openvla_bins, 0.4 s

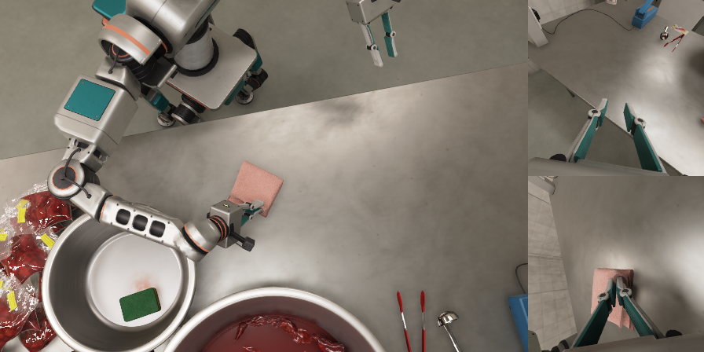R -19 84 1186, 52 -24 82, -12 93 34, 3. L 323 -324 1145, 40 71 58, -80 58 -15, 36. Camera 1219, 0 -25 -97

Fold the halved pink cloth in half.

131 131 127 128 126 117 0 128 128 128 128 128 128 64
